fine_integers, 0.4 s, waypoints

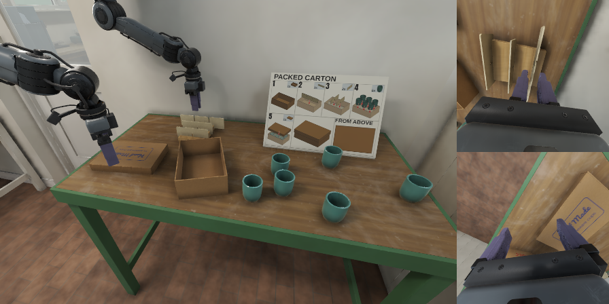R 228 -199 132, 0 0 -100, -73 69 0, 94. L 343 231 112, 0 0 -100, 1 100 0, 22. Base. Camera 703 -621 484, -20 80 -57, 97 23 -2
22784,-19869,13247,12434,-28829,45,9400,34336,23107,11225,132,31399,4,2241,0,0,0

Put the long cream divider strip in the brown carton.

22783,-19868,13252,12433,-28827,44,9400,36114,23470,6801,269,31398,4,2242,2,0,0
